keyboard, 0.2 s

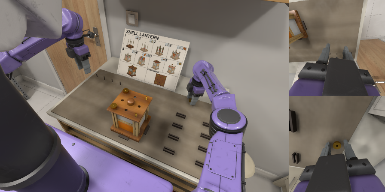R 292 600 572, 0 100 1, -11 -1 99, 44. L -272 409 578, 0 100 0, -77 0 64, 44. Base. Camera 626, 2 71 70, 100 -3 0

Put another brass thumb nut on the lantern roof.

R> x40
